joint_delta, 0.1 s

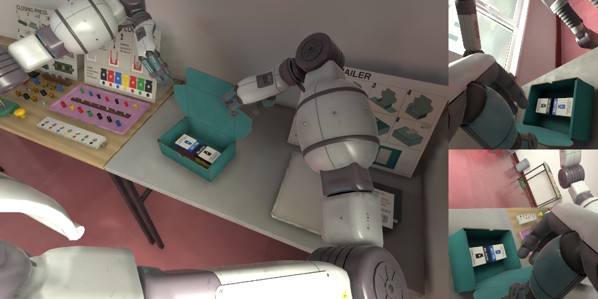R joints 58 44 -29 97 104 -88 -93, 668 -203 1051, 30 34 -89, -53 84 14, 41, tips 22 27 153, 30 88 155, 5 88 154. L joints 80 32 -54 71 114 -101 -118, 737 120 1046, 11 -44 -89, 86 49 -13, 41, tips 21 -27 153, 30 -89 154, 6 -89 154. Torso joints 523. Base. Camera 109 -414 1548, 59 30 -74, 42 -90 -3

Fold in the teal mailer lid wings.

R547472471439509415406501t500500500i500500500m500500500 L515481492471491464454499t500500500i501500500m500500500 B500500500
